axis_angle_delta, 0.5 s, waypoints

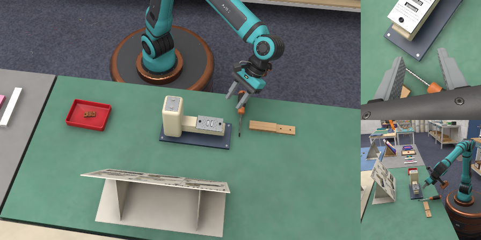R 647 402 125, 42 -40 -81, -70 -71 -2, 45. Camera 1518 351 1295, -54 -9 -83, -14 99 -2

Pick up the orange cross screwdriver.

position: -4.4 1.7 -3.6; rotation: -0.31 -0.70 0.65 36.3; gripper: 5.0
